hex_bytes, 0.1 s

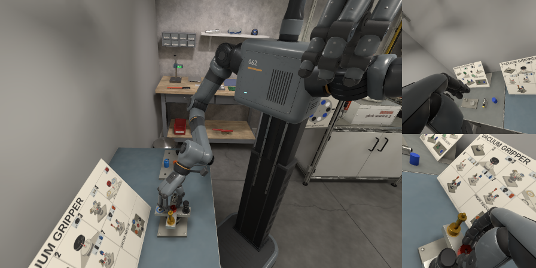R -79 608 479, 8 99 -12, -81 0 -58, 16, tips 20 29 123, 25 62 125, 6 61 124, -13 41 57. L 178 41 263, 0 100 0, 74 0 67, 96, tips 17 13 122, 29 -106 123, 6 -107 125, -18 -107 121. Base. Camera 700, 2 51 86, 100 -4 0

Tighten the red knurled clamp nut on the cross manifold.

800800800800800800FC8800800800800800800800800800800800800800800800800800800000800800800800800800800800800800800800800800800
